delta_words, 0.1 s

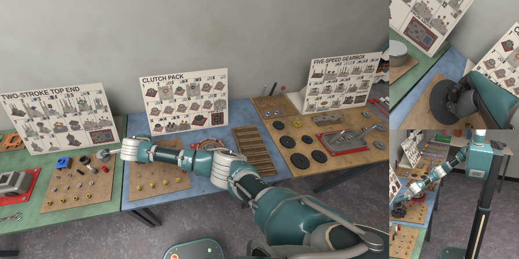R -245 680 384, 0 100 1, -20 -1 98, 12, tips 15 28 124, 15 64 125, 7 44 63, -10 42 56, -22 42 51. Base. Head -11 53. Camera 1527, 0 80 60, 100 0 0

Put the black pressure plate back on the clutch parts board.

R right 1 down 4 tipaway 0 close 12t501514496i502487496r500500500l501500500 B500500500
